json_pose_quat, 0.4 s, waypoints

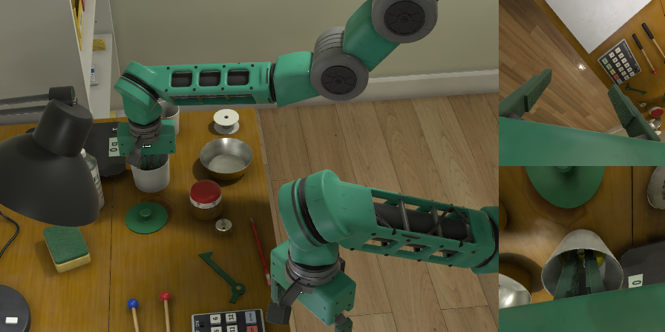R 330 -614 5, 0 0 -100, 80 -60 0, 12. L 476 -4 253, 0 0 -100, 0 -100 0, 104. Base. Camera 969 463 1205, -47 -56 -69, -76 65 -1
{"right": {"position": [0.330, -0.614, 0.005], "rotation": [0.001, 0.894, 0.448, -0.001], "gripper": 0.012}, "left": {"position": [0.476, -0.004, 0.253], "rotation": [0.000, 1.000, 0.000, 0.000], "gripper": 0.104}, "base": [0.000, 0.000, 0.000]}

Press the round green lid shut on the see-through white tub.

{"right": {"position": [0.330, -0.613, 0.005], "rotation": [0.002, 0.894, 0.448, 0.000], "gripper": 0.022}}
